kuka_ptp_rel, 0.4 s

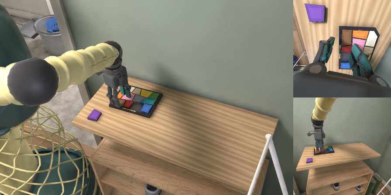R joints 124 29 53 127 -75 -59 -61, 554 -40 69, 0 0 -100, 58 82 0, 53. Torso joints 629. Base. Camera 840 -1040 1076, -12 70 -71, 99 8 -10

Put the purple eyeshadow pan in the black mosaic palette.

PTP_REL {A1 2.70, A2 0.49, A3 -1.63, A4 3.34, A5 0.08, A6 1.63, A7 17.19}
GRIP(56.7)
SET_torso({t1 0.9})
